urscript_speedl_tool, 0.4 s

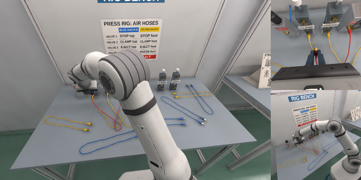R -282 487 553, -4 91 42, 99 0 10, 12. Base. Head -6 40. Camera 1431, 0 64 77, 100 0 0

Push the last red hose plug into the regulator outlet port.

speedl(in_tool([0.015, -0.163, 0.060, 0.01, 0.02, 0.01]), a=5)
rq_move(255)
set_base([0.000, 0.000, 0.000])
set_head([0.00, 0.00])
